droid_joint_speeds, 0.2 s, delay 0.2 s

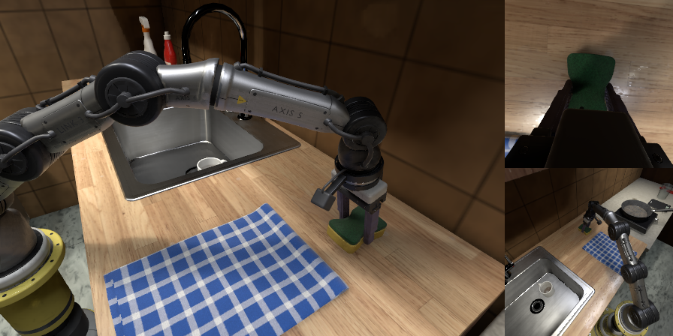R joints 31 53 4 49 9 62 -34, 582 -310 931, 26 0 -97, 0 -100 0, 48. Camera 215 -529 1320, 43 71 -56, 85 -52 0

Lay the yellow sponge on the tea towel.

[0.01, -0.16, -0.02, 0.08, 0.00, 0.09, 0.00, 0.42]
